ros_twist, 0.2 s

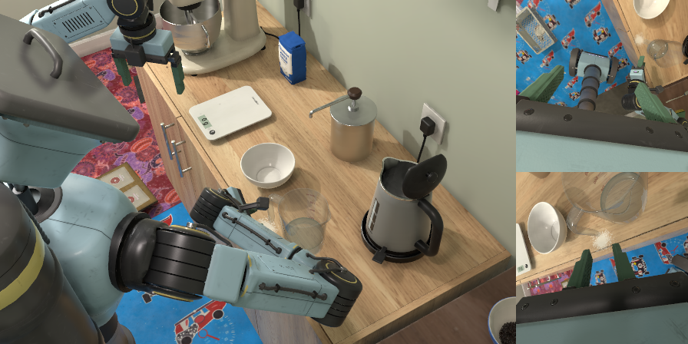R 381 -212 939, 55 -21 -81, -73 -58 -35, 32. L 422 -7 1284, 0 0 -100, 0 -100 0, 110. Camera -395 -546 2056, 62 25 -75, 30 -95 -7

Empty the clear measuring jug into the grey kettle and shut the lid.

right_twist: {linear: {x: 0.008, y: 0.025, z: -0.067}, angular: {x: -0.78, y: -0.60, z: 0.47}}
right_gripper: {position: 0.032}
left_twist: {linear: {x: 0.000, y: 0.000, z: 0.000}, angular: {x: 0.00, y: 0.00, z: 0.00}}
left_gripper: {position: 0.110}
